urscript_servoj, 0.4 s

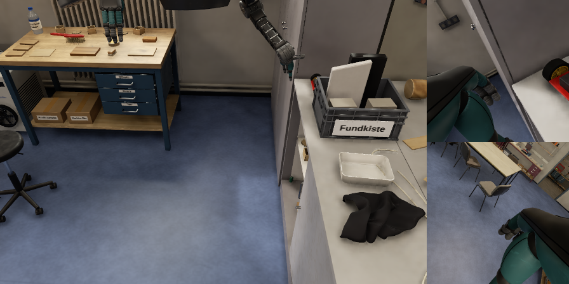R joints 84 57 -58 104 -112 89 -140, 581 -289 1463, 0 0 -100, 100 0 0, 96, tips 15 -12 123, 21 106 124, 4 106 125, -13 107 122. L joints -48 9 24 113 -5 -101 153, 25 505 947, -1 20 -98, 97 -23 -6, 65, tips 15 -6 124, 21 -86 125, 4 -87 125, -13 -87 121. Torso joints 760. Base. Camera 1707 -125 1887, -77 9 -63, 13 99 -2
servoj([1.4652, 1.0012, -1.0139, 1.8085, -1.9629, 1.5592, -2.4431]) # right
rq_move(0) # right
set_thumb([0.015, -0.012, 0.123]) # right
set_index([0.021, 0.106, 0.124]) # right
set_middle([0.004, 0.106, 0.125]) # right
set_ring([-0.013, 0.107, 0.122]) # right
servoj([-0.8342, 0.1488, 0.4222, 1.9806, -0.0789, -1.7701, 2.6667]) # left
rq_move(82) # left
set_thumb([0.015, -0.006, 0.124]) # left
set_index([0.021, -0.086, 0.125]) # left
set_middle([0.004, -0.087, 0.125]) # left
set_ring([-0.013, -0.087, 0.121]) # left
set_torso([0.760])
set_base([0.000, 0.000, 0.0000])

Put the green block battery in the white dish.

servoj([1.4635, 1.0008, -1.0138, 1.8105, -1.9625, 1.5577, -2.4397]) # right
servoj([-0.8352, 0.1511, 0.4255, 1.9804, -0.0790, -1.7693, 2.6661]) # left
set_base([-0.010, -0.049, 0.0000])
